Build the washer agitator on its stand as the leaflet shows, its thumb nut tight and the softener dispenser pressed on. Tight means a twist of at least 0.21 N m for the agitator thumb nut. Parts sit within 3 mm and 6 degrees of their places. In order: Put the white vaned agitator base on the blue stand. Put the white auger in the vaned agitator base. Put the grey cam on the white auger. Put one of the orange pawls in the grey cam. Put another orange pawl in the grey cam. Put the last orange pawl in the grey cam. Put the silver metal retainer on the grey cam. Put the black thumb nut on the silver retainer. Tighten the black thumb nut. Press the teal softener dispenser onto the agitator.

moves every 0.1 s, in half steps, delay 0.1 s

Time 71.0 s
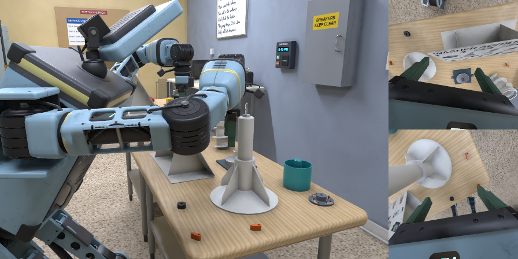C514 R526560468500600500498500400110e495533402 L488549548500600500502500600110e432497602

hold
R500494500 L500496500
R500482500e497476497 L500484500e492472493
R500466500e495454495 L500468500e488450490
R500452500500500498500e493442497 L498454500500500498500e485440489
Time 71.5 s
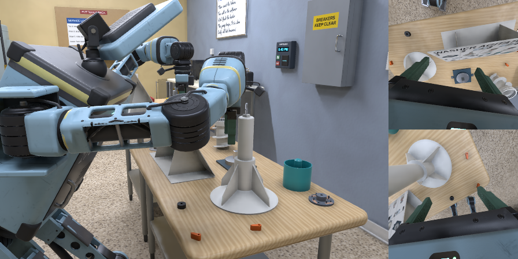C514 R526557468500600500498500400110e495531402 L488547548500600500502500600110e431495601

R500448500e492442500 L498448500e487440488
R500450500e492444500 L500448500e490442490
R500456500e492450500 L500456500e492446492
R500460500e492452500 L500460500e492448493
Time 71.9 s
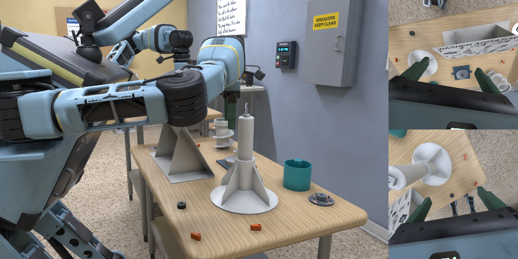C514 R525546468501600500498500400110e493518402 L488536548501600500502500600110e429482599

R500460500e492452500 L500460500e494448493
R500460500e490452500 L500462500e494448493
R500460500e490452500 L500460500e492448493
R498462500e490454500 L500462500e494450493
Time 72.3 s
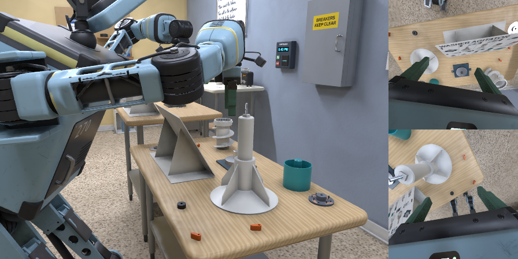C514 R525537468501600500498500400110e492508403 L488527548501600500502500600110e427471597

R500464500e488454501 L500464500e494448493
R500470500e486456501 L500468500e496448493
R500480500e486462501 L502476500e500448492
R502496500500500502500 L502494500500500502500
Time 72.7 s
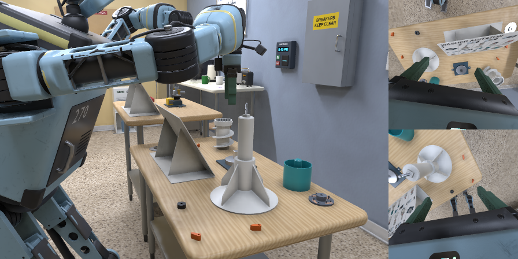C514 R525530468501600500498500400110e489497403 L488519548501600500502500600110e426460595

R502506500
hold
L500496500
hold
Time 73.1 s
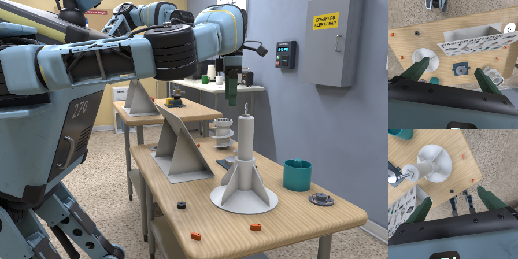C514 R526531468500600500498500400110e488496403 L488520548500600500502500600110e427456595

hold
B502502502
B506506507
B511512513
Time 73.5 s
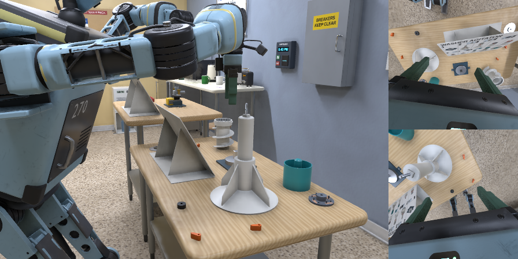C514 R526530468500600500498500400110e488496404 L488519549500600500502500600110e427456595

B515518518
B520523523
B523527527
B526531531
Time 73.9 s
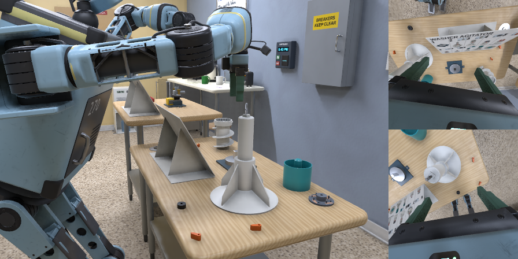C514 R533530485500600500504500400110e498496416 L490519563500600500496500600110e426456603

B528534535
B531536537
B532537538
B532537538
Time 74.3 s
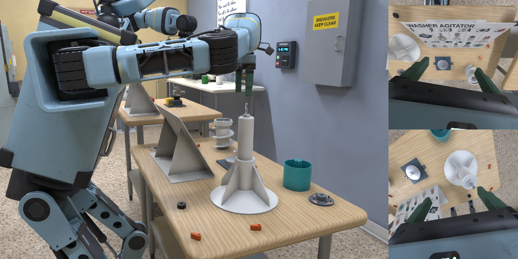C514 R543530514500600500515500401110e515496441 L492519587500600500485500599110e424456620

B531537538
B530536537
B527533534
B525530531
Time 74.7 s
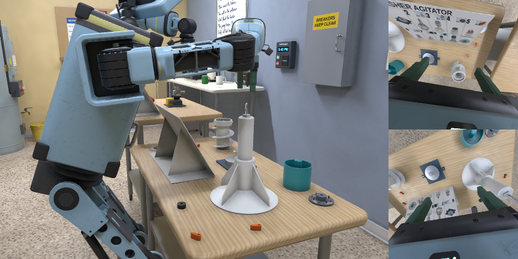C514 R550530547500600500526500403110e531496471 L492520614500600500474500597110e420456639

B523526527
L500498498 B519522523
B515517518
B510512512
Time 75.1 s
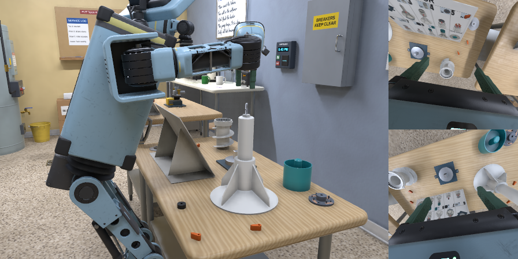C514 R553530570500600500533500406110e540496494 L489520632500600500467500594110e416456652

B505506506
hold
hold
hold
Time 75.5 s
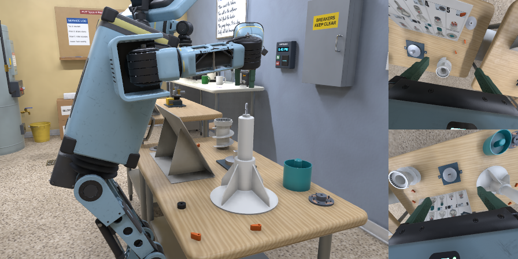C514 R553530574500600500535500406110e542496501 L488519635500600500465500594110e414456656

hold
hold
hold
hold
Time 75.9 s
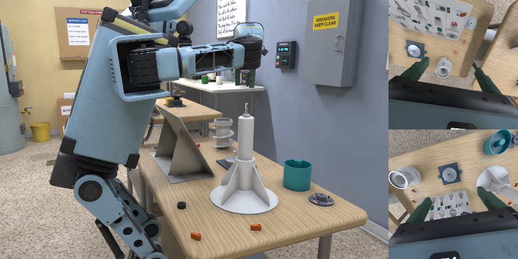C514 R553530574500600500535500406110e542496501 L488519635500600500465500594110e414456656

R498500492
R499500486500498500500e506490482
R498500474500496500500e509482467
R495500460500496500496e512478454
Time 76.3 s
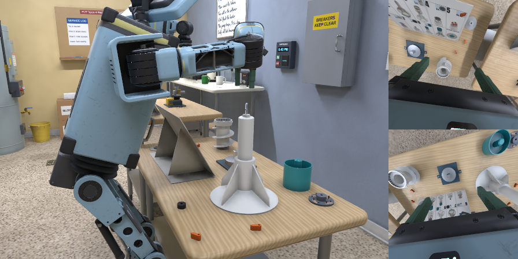C514 R553531572500600500536500407110e543495499 L488520635500600500465500594110e414456656

R492500446500494500500e513472438
R490502437500492500497
R490496426500490500500e511490422
R488502417498490502497
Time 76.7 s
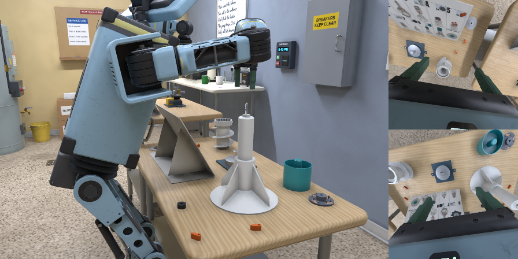C514 R551530560501600500541500409103e545490486 L488519635500600500465500594110e414456656

R489500414500490502500
R491504414500488502497
R491498414498488500500
R489498414498490500497
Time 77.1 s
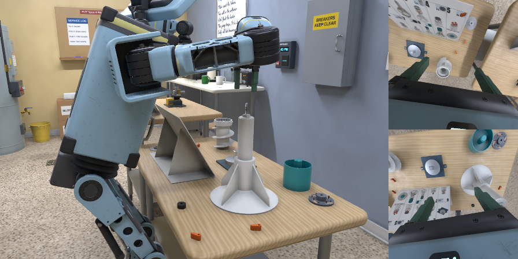C514 R549531541500600501548500412097e547491468 L488519635500600500465500594110e415456656

R488498417500490500500
R488498417500490500497
R490498418498490500500
R490502416498490500497e476504421
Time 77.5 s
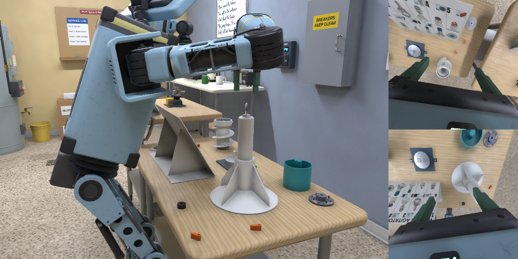C514 R546530523501600501555500416091e545493450 L488519635500600500465500594110e414456656

R488502417498488502500
R488500417498488502497
R488506419500490500500
R490522426500490500500
